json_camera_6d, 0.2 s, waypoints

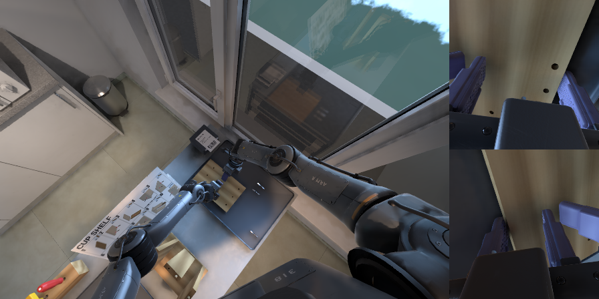R 13 140 1032, -27 60 75, -59 51 -63, 44. L -53 215 1005, 14 17 98, -63 77 -5, 89. Base. Camera 1050, 0 -33 -94
{"right": {"position": [0.013, 0.140, 1.032], "rotation": [0.762, 0.611, -0.214, -0.587, 0.513, -0.627], "gripper": 0.044}, "left": {"position": [-0.053, 0.215, 1.005], "rotation": [0.763, 0.610, -0.212, -0.631, 0.774, -0.045], "gripper": 0.089}, "base": [0.000, 0.000, 0.000]}

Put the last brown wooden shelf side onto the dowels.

{"right": {"position": [0.007, 0.147, 1.028], "rotation": [0.763, 0.611, -0.212, -0.578, 0.497, -0.647], "gripper": 0.043}, "left": {"position": [-0.048, 0.208, 1.007], "rotation": [0.763, 0.610, -0.213, -0.628, 0.778, -0.020], "gripper": 0.088}, "base": [0.000, 0.000, 0.000]}
